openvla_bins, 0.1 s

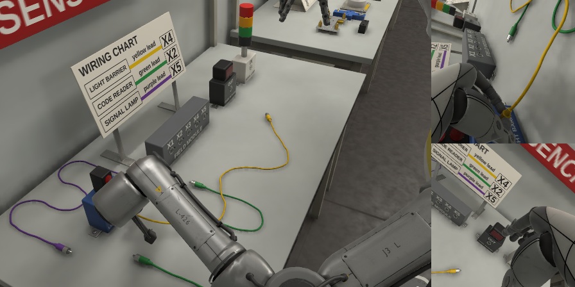R 249 -348 1060, 0 78 62, -93 -23 30, 104, tips 9 -10 133, 25 112 135, 7 113 135, -11 113 131. L -207 159 892, -47 54 70, -42 57 -71, 1, tips 18 -40 122, 19 -65 123, 7 -49 67, -11 -47 60. Camera 731, 0 -78 -62

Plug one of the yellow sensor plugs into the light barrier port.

128 128 128 128 128 128 255 128 128 128 128 128 128 128 128 128 128 128 128 127 128 128 128 128 128 1 129 127 127 129 129 128 128 128 128 128 128 128
